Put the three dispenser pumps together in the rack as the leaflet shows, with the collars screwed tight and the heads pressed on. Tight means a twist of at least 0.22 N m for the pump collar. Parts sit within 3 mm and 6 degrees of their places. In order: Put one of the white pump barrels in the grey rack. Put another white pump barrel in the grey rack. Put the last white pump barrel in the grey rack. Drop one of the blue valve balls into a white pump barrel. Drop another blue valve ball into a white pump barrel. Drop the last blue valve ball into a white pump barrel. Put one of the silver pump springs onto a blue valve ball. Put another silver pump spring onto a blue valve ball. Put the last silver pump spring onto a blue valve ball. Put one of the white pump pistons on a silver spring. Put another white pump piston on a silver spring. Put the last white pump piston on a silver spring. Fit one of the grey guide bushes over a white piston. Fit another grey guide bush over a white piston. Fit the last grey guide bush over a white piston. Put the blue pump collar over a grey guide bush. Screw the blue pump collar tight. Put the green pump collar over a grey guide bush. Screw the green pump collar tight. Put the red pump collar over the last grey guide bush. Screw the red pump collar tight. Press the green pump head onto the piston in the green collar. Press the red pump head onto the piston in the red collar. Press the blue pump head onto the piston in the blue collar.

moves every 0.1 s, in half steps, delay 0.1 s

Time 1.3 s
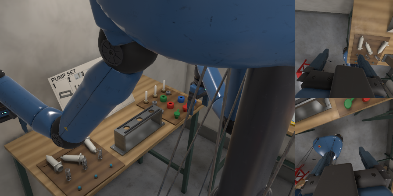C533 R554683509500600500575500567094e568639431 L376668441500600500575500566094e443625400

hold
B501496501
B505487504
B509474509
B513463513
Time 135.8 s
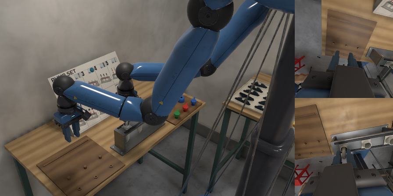C533 R475689496500600500566499575026e554625505 L425683458500600500567500575030e502634437

hold
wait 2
R500484500
R500468500
R502456503
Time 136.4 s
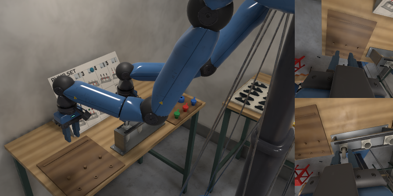C533 R475686496500600500566500575026e554625505 L425683458500600500567500575030e502634437

R505450511
R513464538
R522484568
R526498583
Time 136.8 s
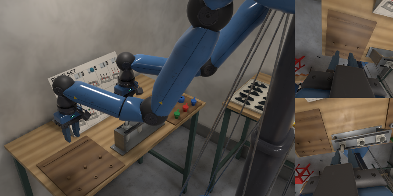C533 R477678502500600500566500575026e557627508 L425683458500600500567500575030e502634437

R525504586
R527506584
R525504581
R525504581
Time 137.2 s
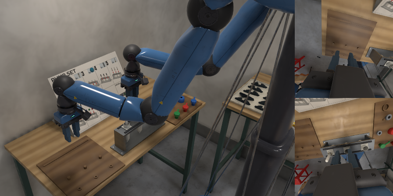C533 R482679521500600500566500575026e562629515 L425683458500600500567500575030e502634437

R523504582
R523504582
R524504584
R526504583
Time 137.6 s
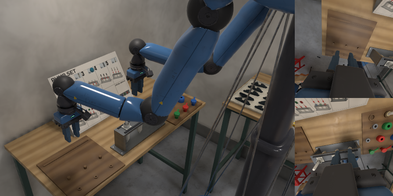C533 R487679539500600500566500575026e565630521 L425683458500600500567500575030e502634437

R525502581
R525502581
R526504580
R529510578
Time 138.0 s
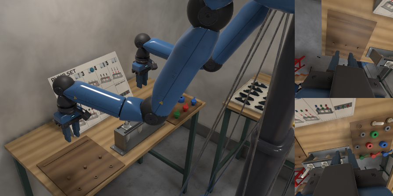C533 R493680557500600500566500575026e566630527 L425683458500600500567500575030e502634437

R532516578
R535522576
R539524573
R541528574
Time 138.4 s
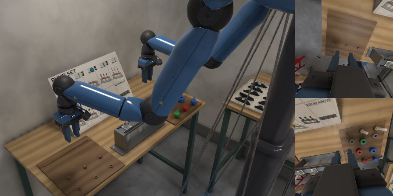C533 R500684574500600500566500575026e569629533 L425683458500600500567500575030e502634437

R541528577
R538528576
R535528568
R525542544
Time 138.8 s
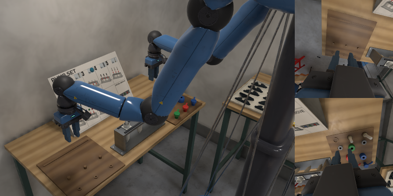C533 R509691591500600500566500575026e570627540 L425683458500600500567500575030e502634437

R510556520
R502558503
R502552499
R500542497
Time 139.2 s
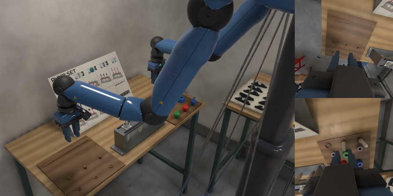C533 R511703595500600500566500575026e568626543 L425683458500600500567500575030e502634437

R500534500
R500526500
R500518500
R500508500
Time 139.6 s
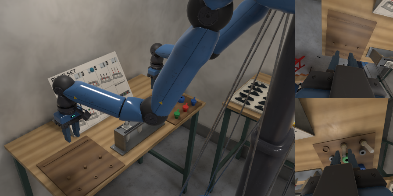C533 R511710595500600500566500575026e567624544 L425683458500600500567500575030e502634437

hold
R502500499
hold
R500500500500500500483
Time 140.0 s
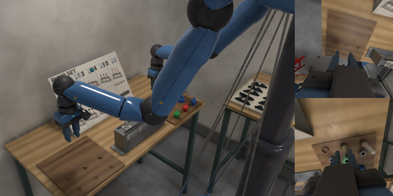C533 R511711595500600500566500575026e567624544 L425683458500600500567500575030e502634437

hold
hold
hold
hold
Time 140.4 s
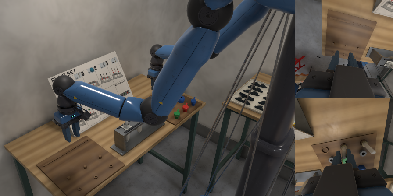C533 R511711595500600500566500575011e567624544 L425683458500600500567500575030e502634437

R500498500500500500497
hold
R500500500500500500497
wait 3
R502486499
R502470499
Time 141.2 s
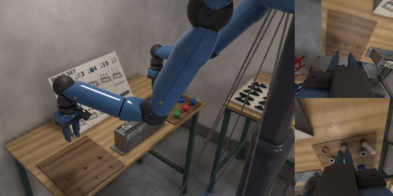C533 R511711595500600500566500575011e567625544 L425683458500600500567500575030e502634437

R502458499
R502446499
R500432500
R499422496
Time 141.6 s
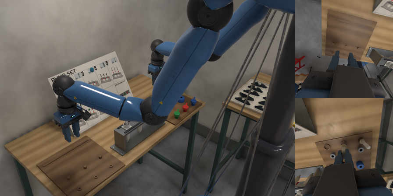C533 R511700595500600500566500575011e570627541 L425683458500600500567500575030e502634437

R497430475
R494442455
R493462436
R490478425
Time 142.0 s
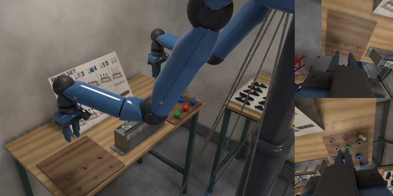C533 R510686588500600501566500575011e573630536 L425683458500600500567500575030e502634437

R490486418
R489486417
R487486418
R487486421
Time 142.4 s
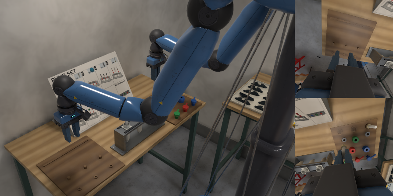C533 R508682570500600501566499575011e576633527 L425683458500600500567500575030e502634437

R487488421
R485486419
R482488421
R478488422
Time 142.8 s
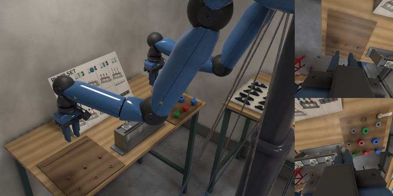C533 R505679553500600501566499575011e577635521 L425683458500600500567500575030e502634437

R475492422
R471498422
R467498425
R467498425
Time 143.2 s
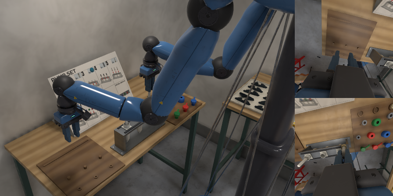C533 R499678535501600501566499575011e575635516 L425683458500600500567500575030e502634437

R470498428
R473498436
R477500445
R480500453
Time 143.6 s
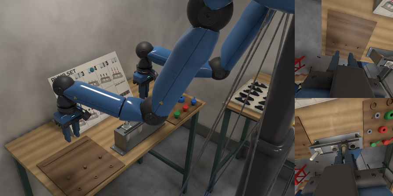C533 R492678520501600501566499575011e570633513 L425683458500600500567500575030e502634437

R486504461
R490510470
R493514483
R497512492
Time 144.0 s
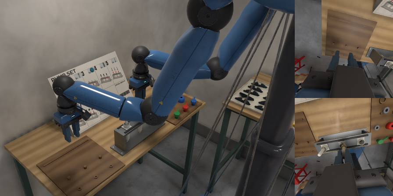C533 R489679512501600500566499575011e568632511 L425683458500600500567500575030e502634437

R499508498
hold
hold
hold
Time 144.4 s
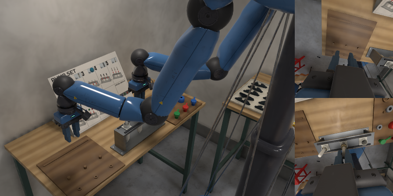C533 R489681512500600500566500575011e568632511 L425683458500600500567500575030e502634437

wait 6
R502500499
hold
R502502499
R502504499
R503506500
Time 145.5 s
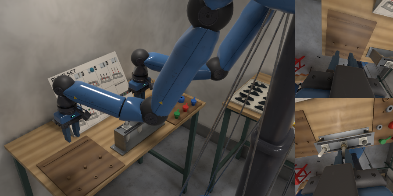C533 R489681512500600500566500575011e569633511 L425683458500600500567500575030e502634437

R502508499
R500508500
R500508500
R500508500
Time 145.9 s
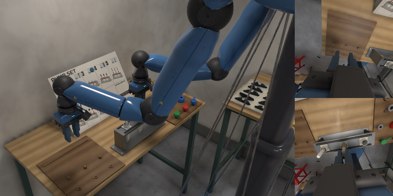C533 R489683512500600500566500575011e569633511 L425683458500600500567500575030e502634437

R500508500
R500508500
R500506500
R500506500
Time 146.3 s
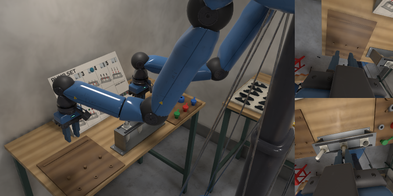C533 R489685512500600500566500575011e569633511 L425683458500600500567500575030e502634437

R500508500
R500508500
R502508499
R502508499
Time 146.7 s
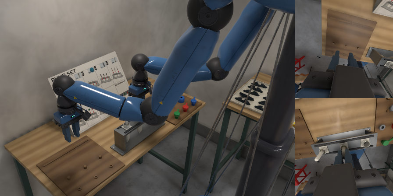C533 R489687512500600500566500575011e569633511 L425683458500600500567500575030e502634437

R501506502
hold
R500502500
hold
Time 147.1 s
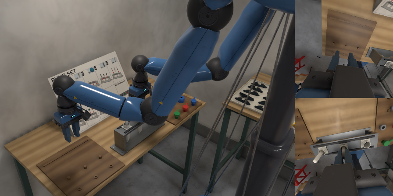C533 R489688512500600500566500575011e569633511 L425683458500600500567500575030e502634437

hold
hold
R500498500500500500515
hold
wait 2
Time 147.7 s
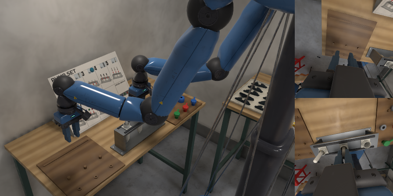C533 R489688512500600500566500575021e569633511 L425683458500600500567500575030e502634437

hold
hold
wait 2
R502488499
R500474500
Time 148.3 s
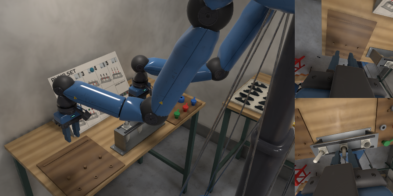C533 R489687512500600500566500575026e569633511 L425683458500600500567500575030e502634437

R500458503
R501450512
R505466541
R508488571
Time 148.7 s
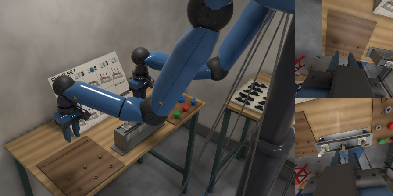C533 R490678516500600500566500575026e569633512 L425683458500600500567500575030e502634437

R511500586
R510502589
R509504587
R510504585
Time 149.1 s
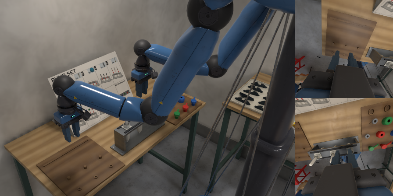C533 R492679535500600500566500575026e569632518 L425683458500600500567500575030e502634437

R510504585
R509506587
R509506587
R512504588
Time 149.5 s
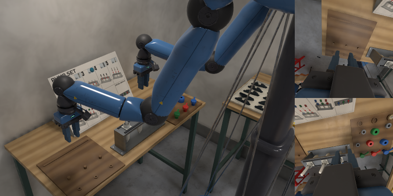C533 R494680554500600500566500575026e567631525 L425683458500600500567500575030e502634437

R521508583
R529514578
R538516572
R545516569
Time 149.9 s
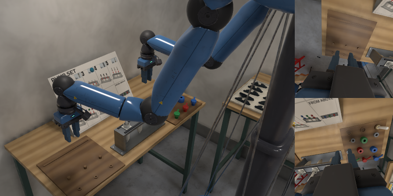C533 R500683572500600500566500575026e568630531 L425683458500600500567500575030e502634437

R548518569
R548518569
R545516569
R544516570
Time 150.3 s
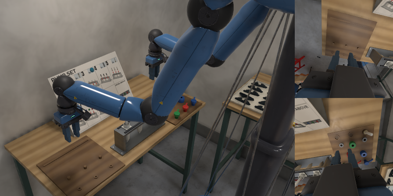C533 R510687587500600500566500575026e572629537 L425683458500600500567500575030e502634437

R545516571
R545516571
R545516571
R544520567
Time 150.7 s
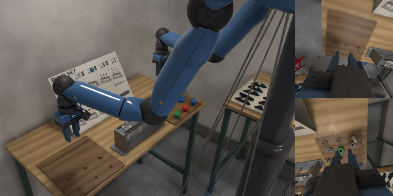C533 R520691603500600500566500575026e573627544 L425683458500600500567500575030e502634437

R530536545
R514554519
R504558505
R500552500
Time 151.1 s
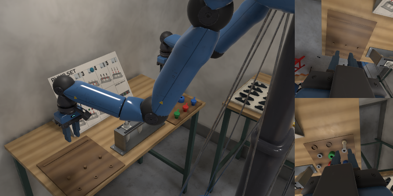C533 R524701610500600500566500575026e573625549 L425683458500600500567500575030e502634437

R499542498
R499534498
R500528500
R500520500
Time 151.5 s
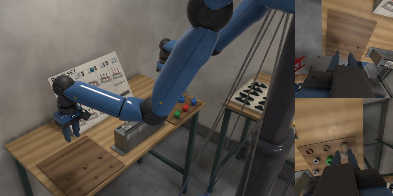C533 R524710609501600500566500575026e571623551 L425683458500600500567500575030e502634437

R500508500
hold
hold
R502500499500500500483
hold
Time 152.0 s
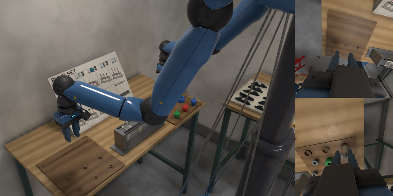C533 R524711609500600500566500575026e570622552 L425683458500600500567500575030e502634437

hold
hold
hold
R500498500500500500497
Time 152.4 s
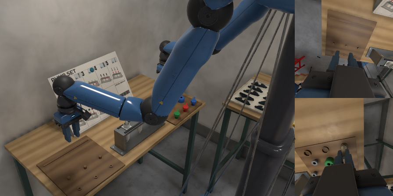C533 R524711610501600500566499575011e571622552 L425683458500600500567500575030e502634437

hold
R500498500500500500497
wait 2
R502486499
R500470497
R500454500
